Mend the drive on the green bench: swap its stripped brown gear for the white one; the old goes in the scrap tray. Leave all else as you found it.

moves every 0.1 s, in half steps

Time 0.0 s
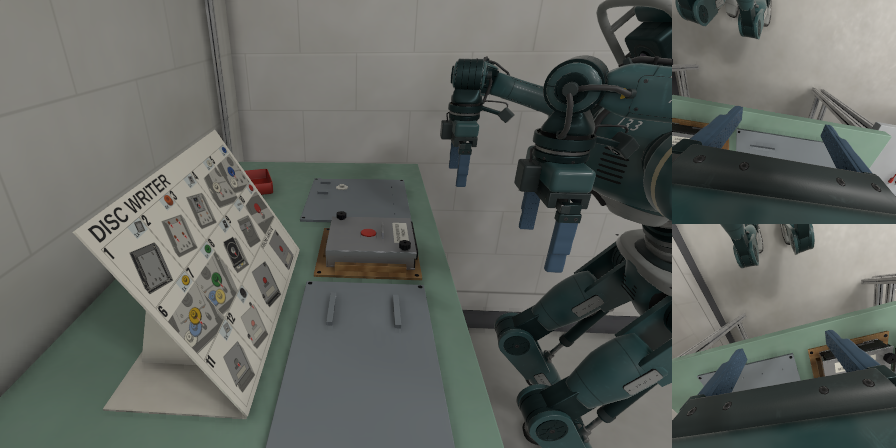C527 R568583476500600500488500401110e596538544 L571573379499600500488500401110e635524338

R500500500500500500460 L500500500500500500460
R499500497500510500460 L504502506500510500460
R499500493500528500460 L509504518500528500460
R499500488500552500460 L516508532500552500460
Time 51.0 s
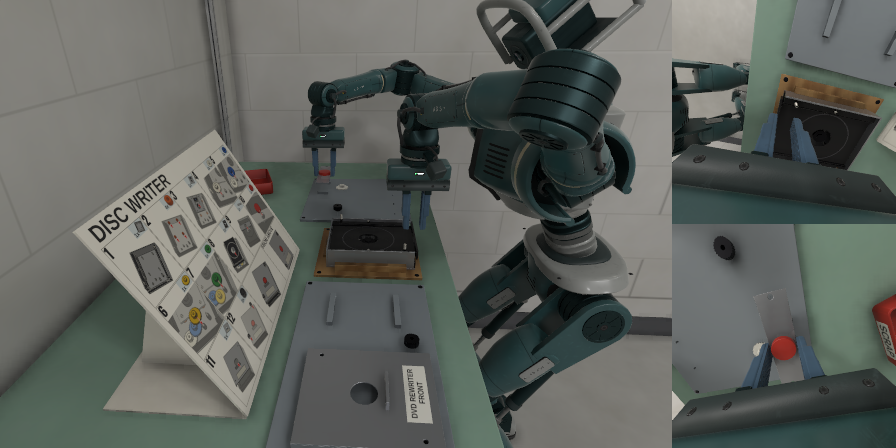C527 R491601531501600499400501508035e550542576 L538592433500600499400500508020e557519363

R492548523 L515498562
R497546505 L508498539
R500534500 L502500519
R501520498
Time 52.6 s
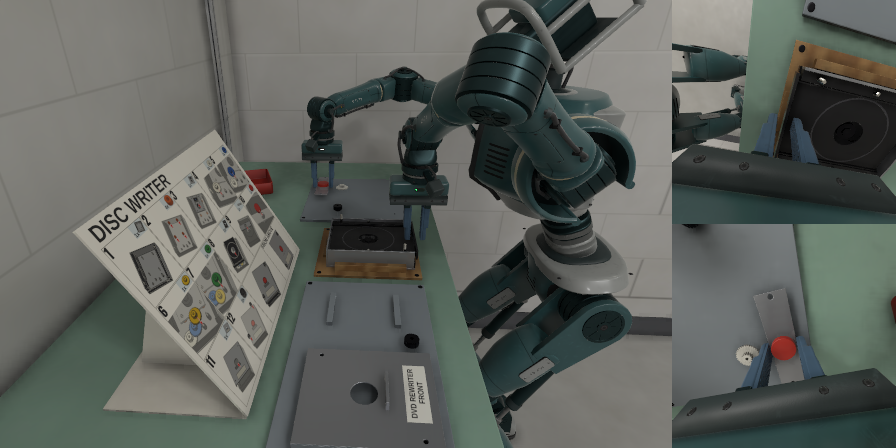C527 R490611534500600500400500508035e550547577 L540604442500600500400500508020e547517374

hold
hold
hold
L499500502
L497500501
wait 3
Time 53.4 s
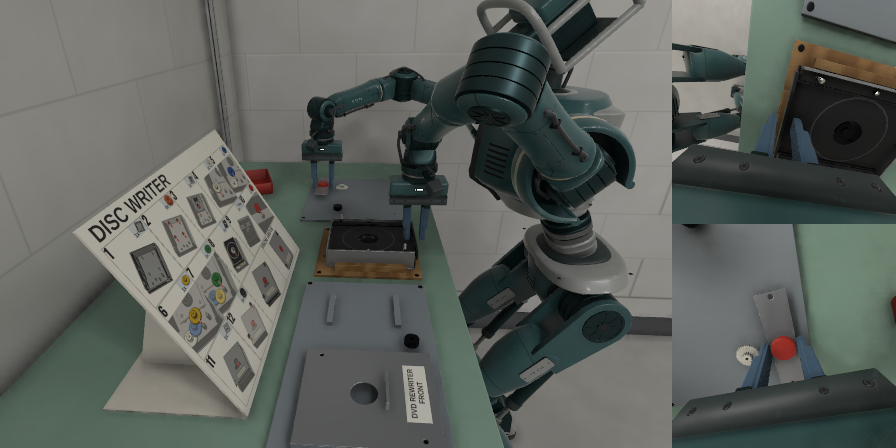C527 R490611534500600500400500508035e550547577 L540604443500600500400500508020e547517375

R500504500500500500513 L500500500500500500480
hold
hold
hold
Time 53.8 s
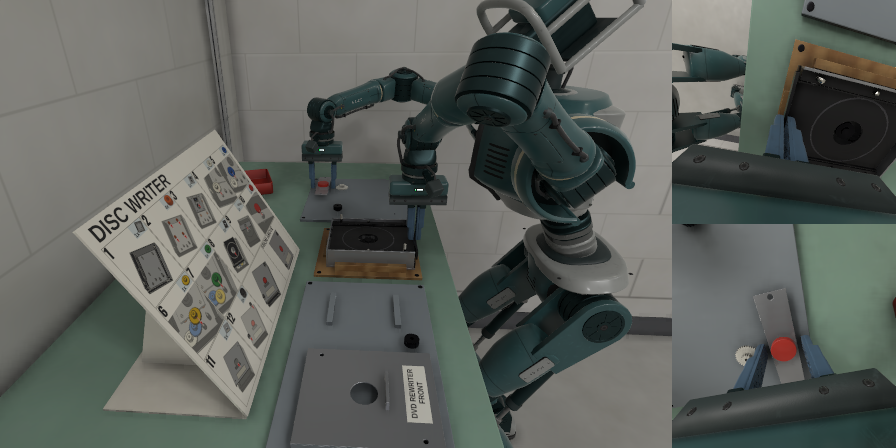C527 R490611534500600500400500508048e550547577 L540604443500600500400500508003e547517375

hold
hold
R500488500 L500490500
R500470500 L500472500
R501448498 L498452499e519492487
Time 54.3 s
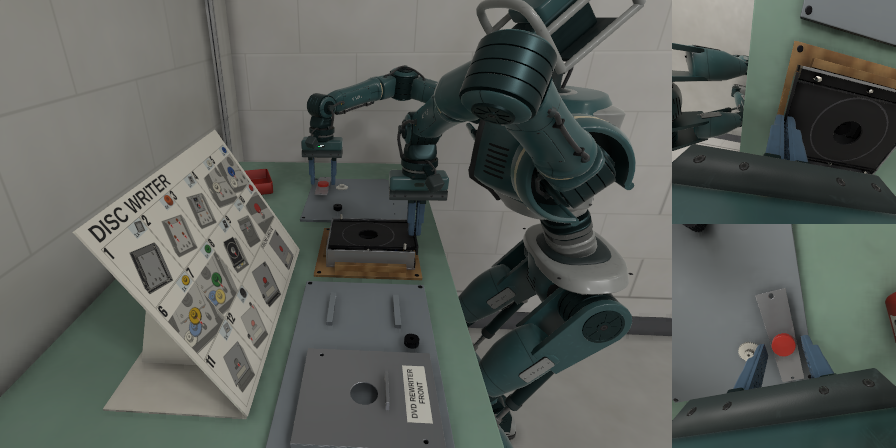C527 R491607534500600500400500508048e550546577 L540600443500600501400500508003e549516374

R503432495 L500438496e525492481
R509434480500500500474 L498448475
R523454456 L492472446
R534474432 L489494420
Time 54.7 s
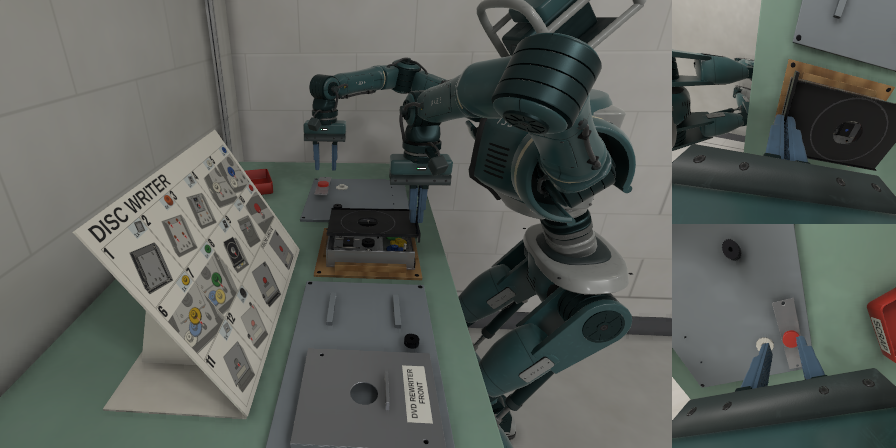C527 R494595527500600500400500508031e551540576 L539591435500600501400500508003e556517366

R544488415 L488506404
R550496407 L489512397
R549498406e481480460 L487514397e565580427
R549498406 L487514397e567588437
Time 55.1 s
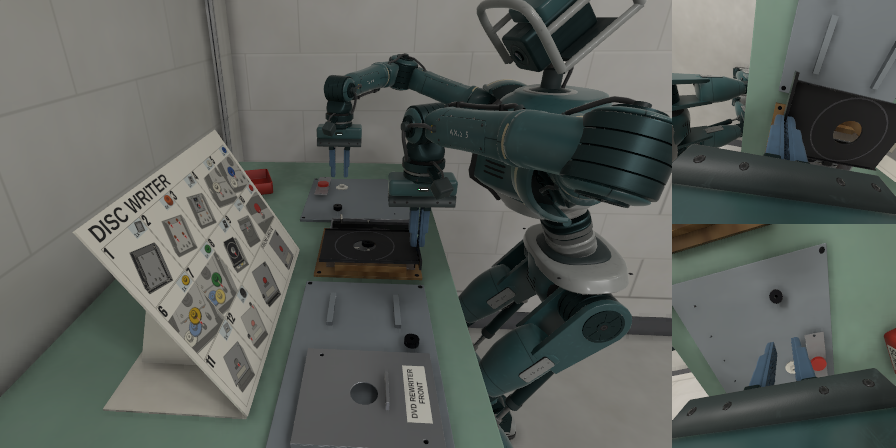C527 R503594508500600500400500508022e547537570 L536593414500600501400500508003e569531348

R550498404 L486514394e569592446
R549496406 L489520402e563588461
R549496406 L489528415e549578475
R548498408 L492538441e535558486
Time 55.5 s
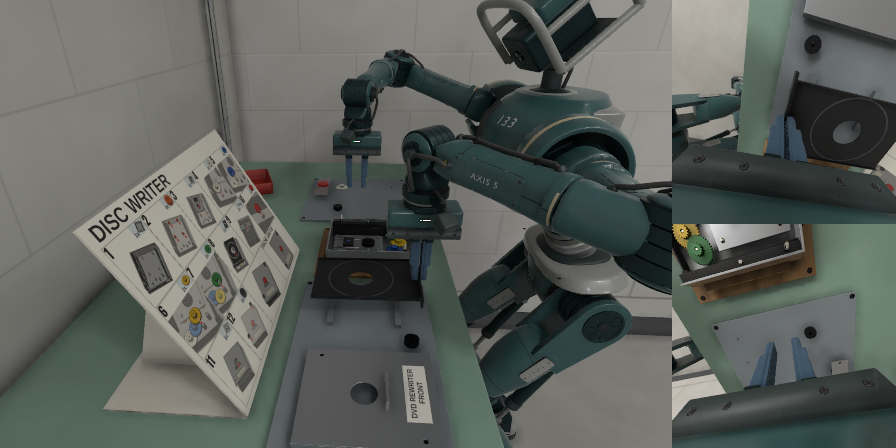C527 R513593487500600500400500508022e542533558 L533598394500600501400500508003e583550339

R550498407 L496550471e517536492
R550498408 L499548493497500501500
R550496407 L501536498
R548496408 L498520499
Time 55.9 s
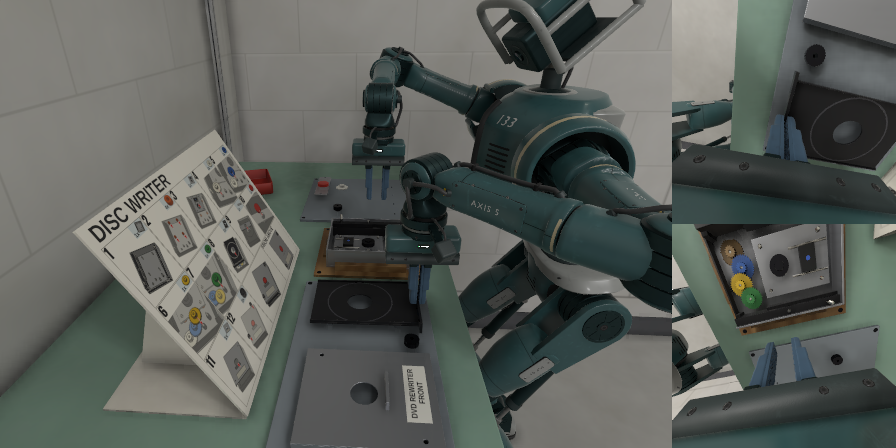C527 R523593467500600500400500508022e538530542 L533607392500600500400500508003e585555338

R544498415
R538498429
R526498448
R514498469
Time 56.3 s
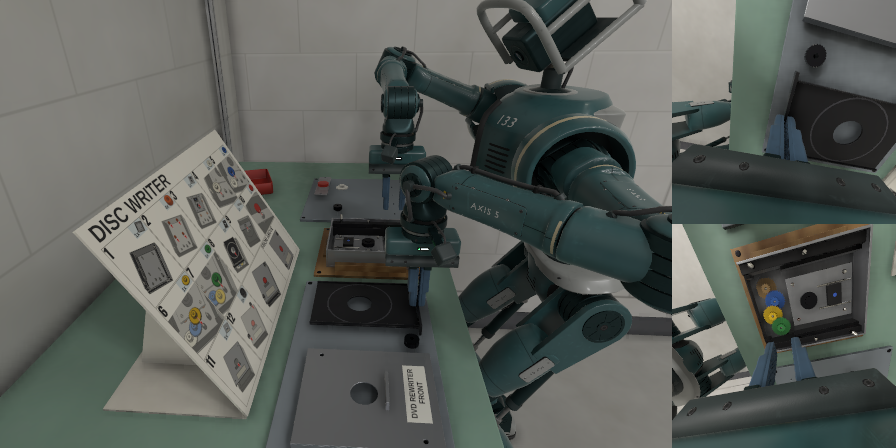C527 R530592453500600500400500508022e537529528 L533607392500600500400500508003e585555338

R506500487
hold
hold
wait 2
R500516500
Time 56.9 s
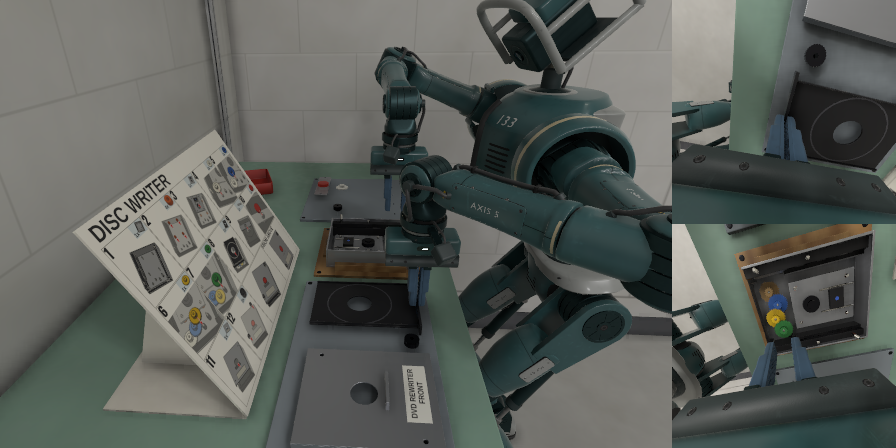C527 R531592453500600500400500508022e537529526 L533607392500600500400500508003e585555338

R500534500
R500550500
R500554500
R500546500
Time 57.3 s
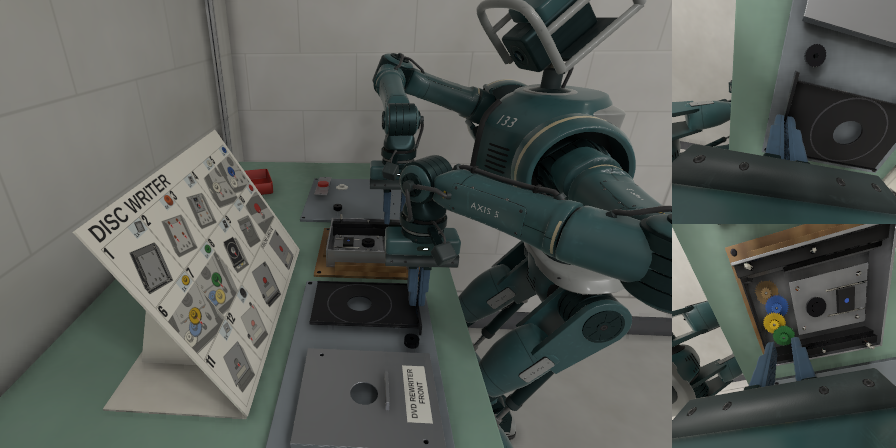C527 R531601453500600500400500508022e536534526 L533607392500600500400500508003e585555338

R500534500
R500526500
R500522500
hold
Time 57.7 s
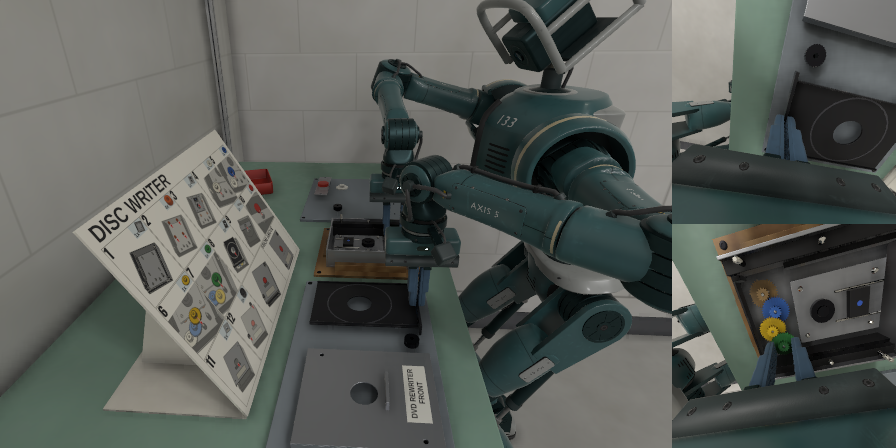C527 R531607453500600500400500508022e535537525 L533607392500600500400500508003e585555338

R500504500
hold
hold
R500502500501500498485
hold
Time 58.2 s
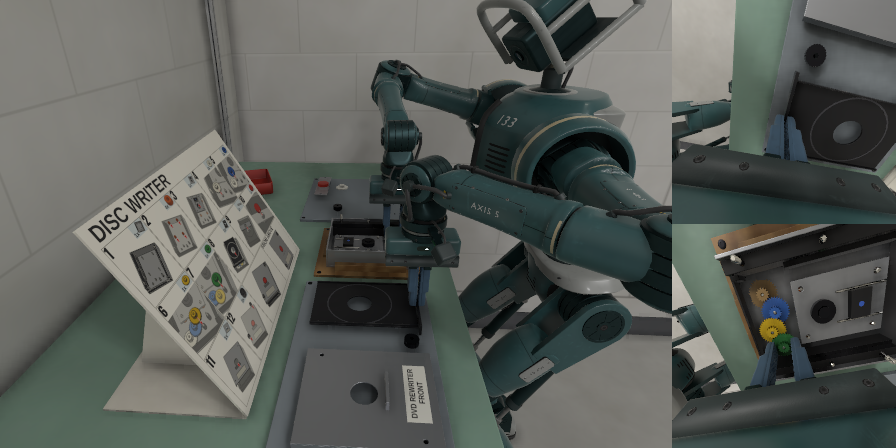C527 R531608453500600500400500508016e534537525 L533607392500600500400500508003e585555338

R500502500500500500500
hold
hold
hold
R500492500
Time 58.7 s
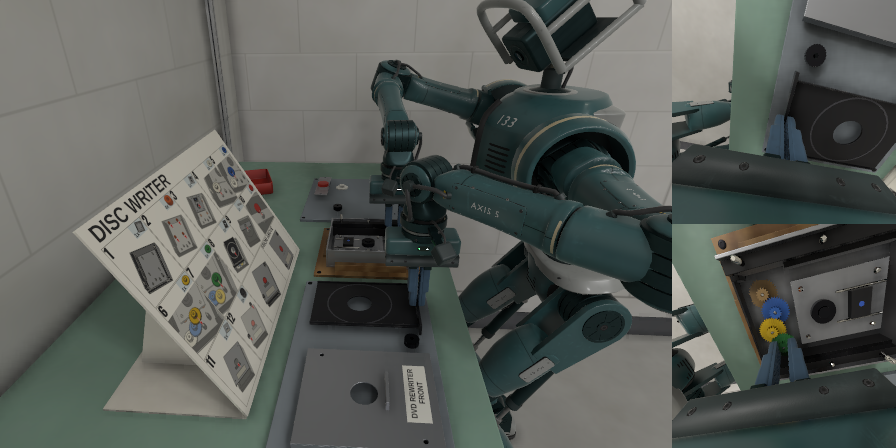C527 R531608453500600500400500508012e534537525 L533607392500600500400500508003e585555338

R500476500
R500454500
R498440504e512466508
R491446520
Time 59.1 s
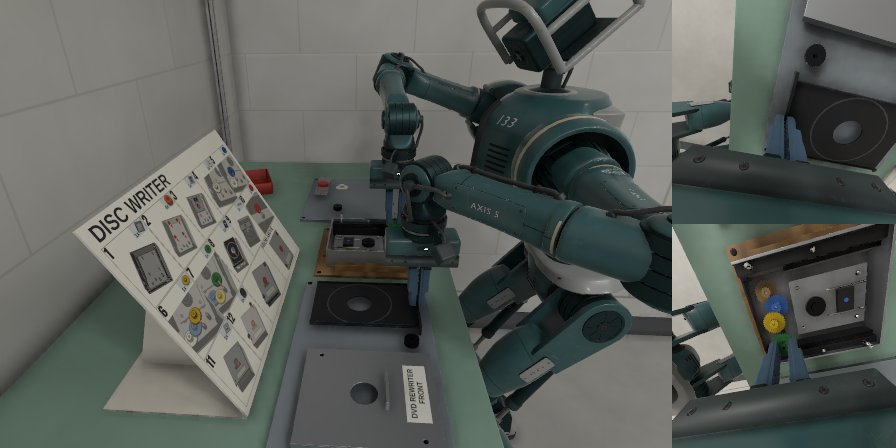C527 R530598453500600500400500508012e536533526 L533607392500600500400500508003e585555338

R480466543
R470490568
R464502587
R461510592
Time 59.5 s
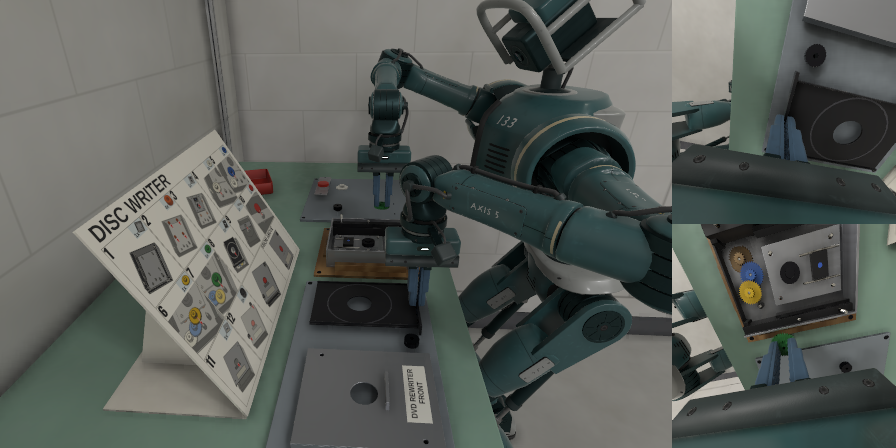C527 R524596468500600500400500508012e537531539 L533607392500600500400500508003e585556338

R458512593
R458512593
R461510592
R468520578
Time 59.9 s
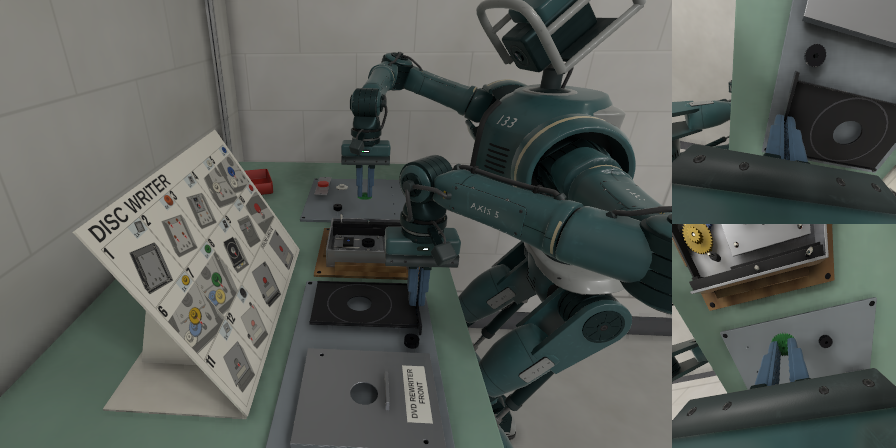C527 R516598488500600500400500508012e541535556 L533607392500600500400500508003e585556338

R475540557
R486552531e502520519
R495550511
R499542502
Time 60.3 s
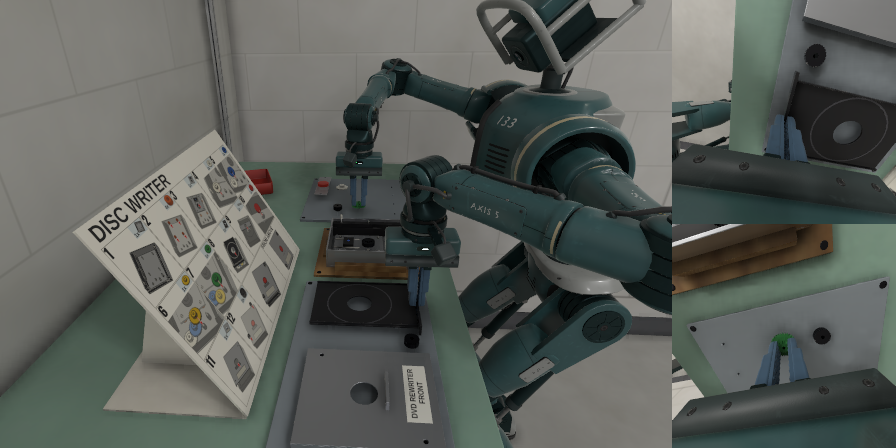C527 R514609494501600500400501508012e542539562 L533607392500600500400500508003e585556338

R500530500
R500518500
hold
hold
hold
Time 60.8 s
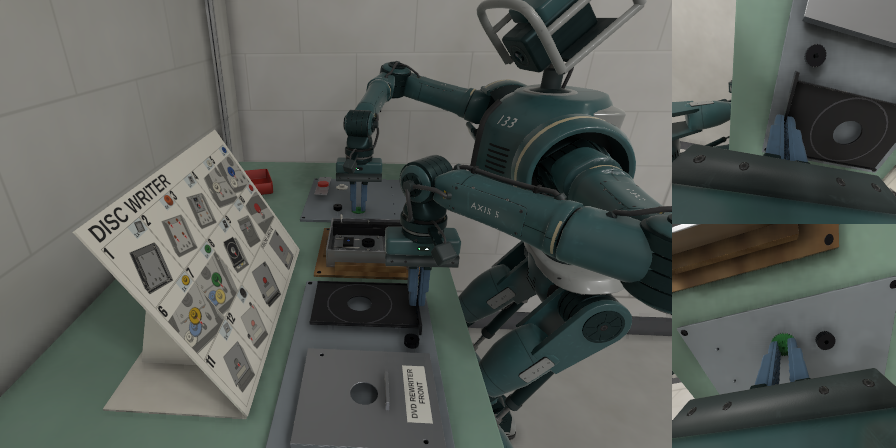C527 R514611494500600500400500508012e541541561 L533607392500600500400500508003e585555338

R500506500500500500510
hold
hold
hold
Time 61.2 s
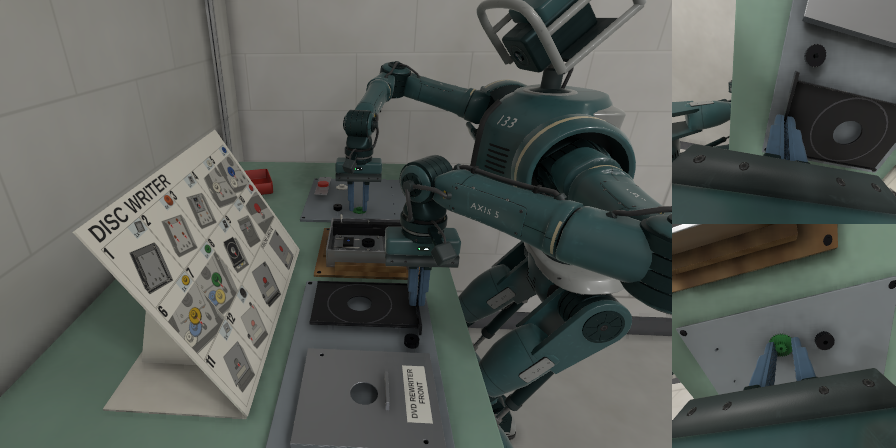C527 R513611494500600500400500508022e541541561 L533607392500600500400500508003e585556338

R503496499
R503478499
R499454497
R501434498
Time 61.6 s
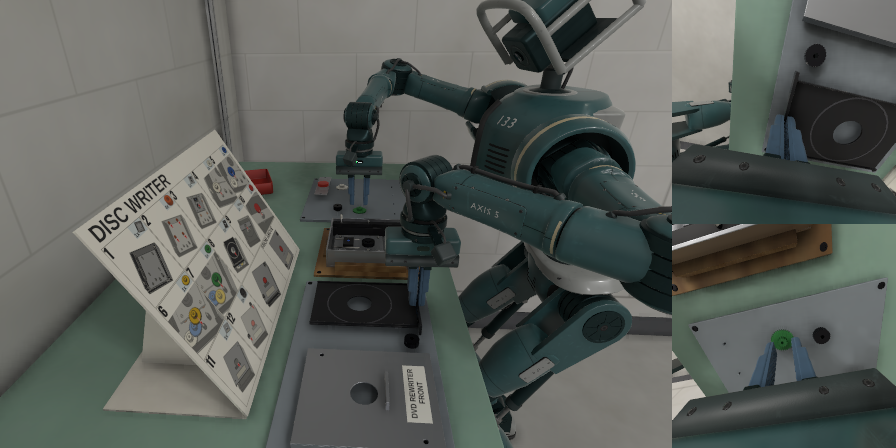C527 R514605494500600500400500508022e542539562 L533607392500600500400500508003e585556338

R505432489
R513444468
R523466442
R533484420e483478437
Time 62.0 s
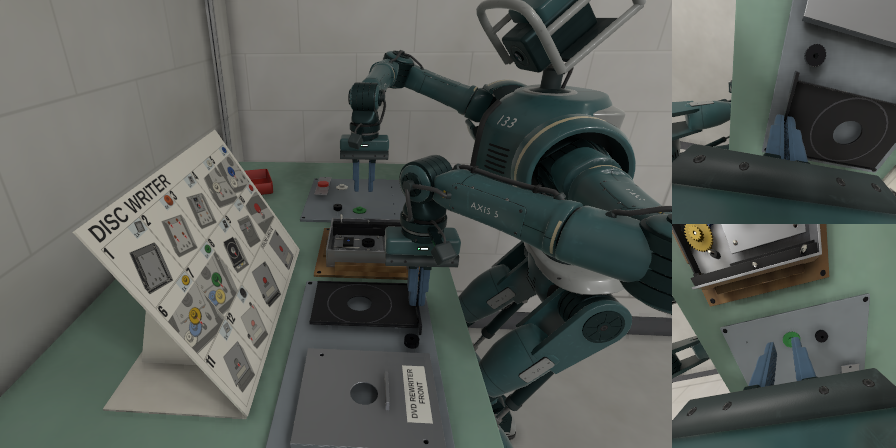C527 R517595485500600500400500508022e541534557 L533607392500600500400500508003e585555338

R538494410e482480425
R539498408
R540498406
R540498406
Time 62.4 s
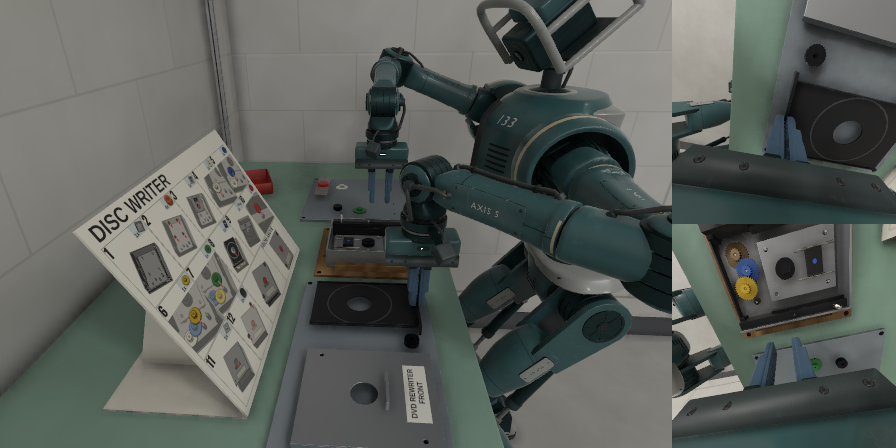C527 R525594465500600500400500508022e538530540 L533607392500600500400500508003e585555338

R540496410
R537496416
R528498431
R518500451
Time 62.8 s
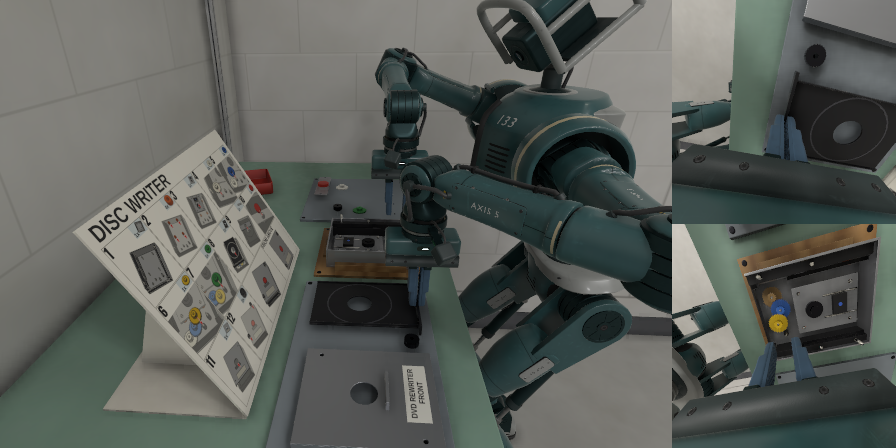C527 R531593450500600501400500508022e537530524 L533607392500600500400500508003e585555338

R511500472
R506498487
hold
hold
hold
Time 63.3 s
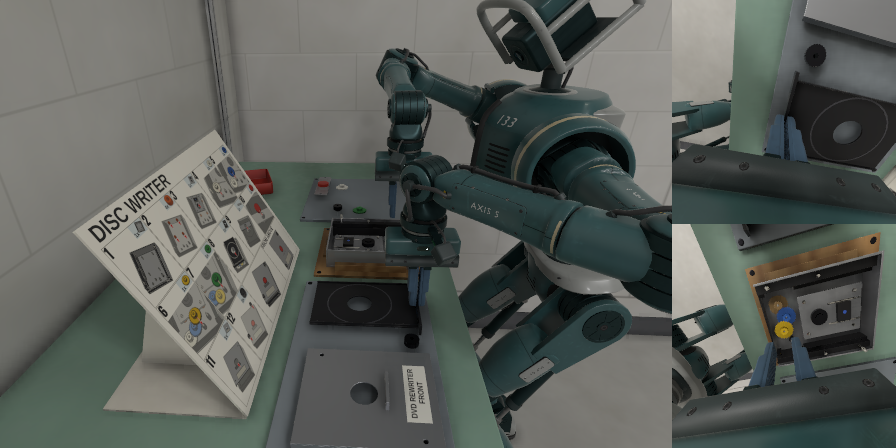C527 R532593446500600500400500508022e537530520 L533607392500600500400500508003e585555338

hold
R499518502
R499536502
R500548500
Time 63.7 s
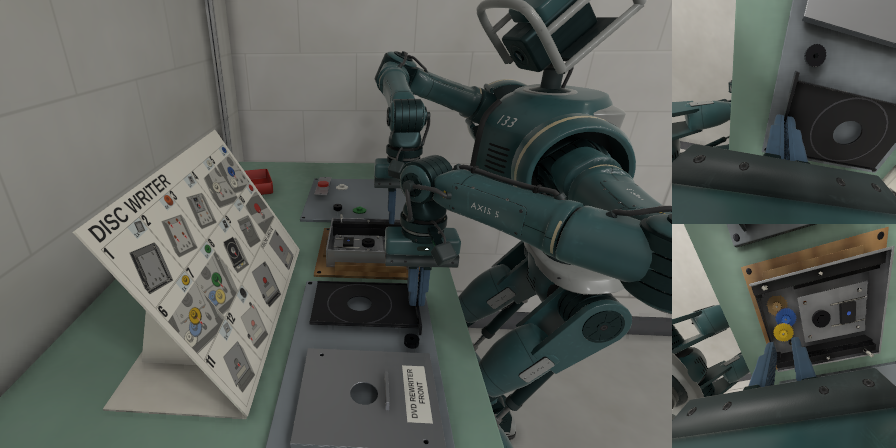C527 R532598447500600500400500508022e537531520 L533607392500600500400500508003e585555338

R500552500
R500548500
R502534501
R500526500
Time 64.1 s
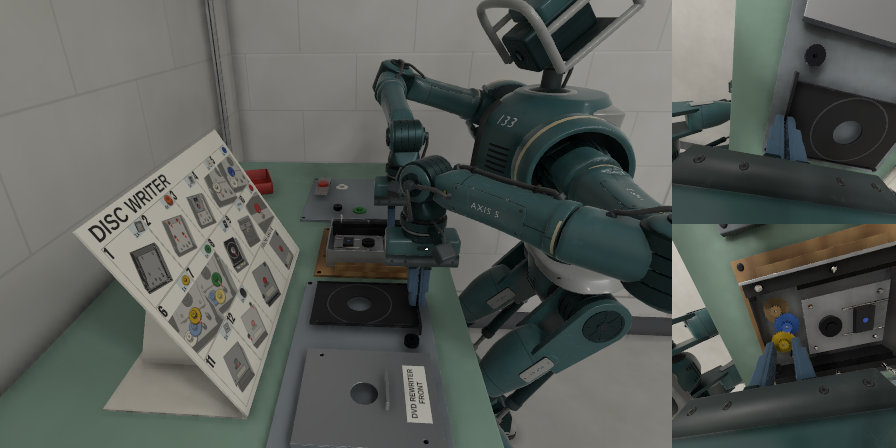C527 R532607447500600500400500508022e535536519 L533607392500600500400500508003e585555338

R500520500
R500512500
hold
hold
R500504500500500500485 L500500500500500500517
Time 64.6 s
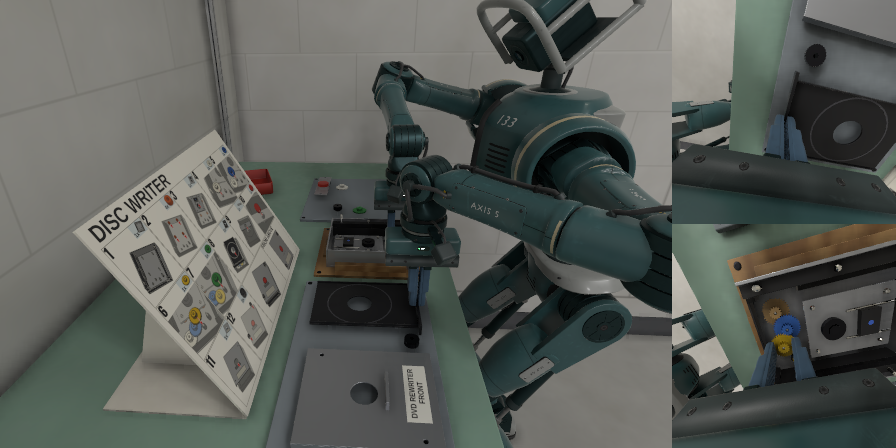C527 R532609447500600500400500508022e535537519 L533607392500600500400500508003e585555338

hold
hold
hold
hold
hold
